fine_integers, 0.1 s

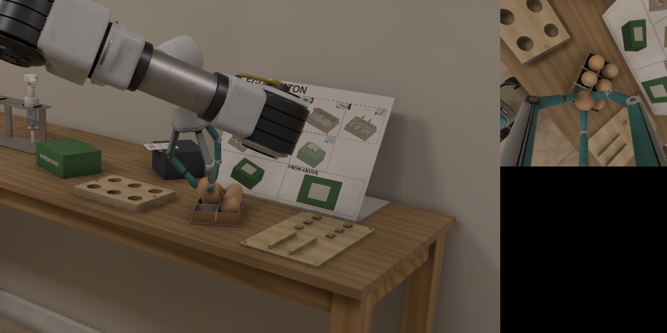R 571 -166 87, 33 -3 -94, 35 -92 15, 34, tips 0 -21 198, 22 13 199, -20 12 199. Base. Camera -710 -970 553, 85 46 -27, 49 -87 5
57054,-16612,8723,29493,5786,4892,3389,0,-2054,19847,2187,1319,19915,-2046,1246,19900,0,0,0

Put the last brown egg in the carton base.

57107,-16598,8486,29481,5785,4895,1922,0,-1214,19596,614,575,19415,-663,609,19501,4,-1,0
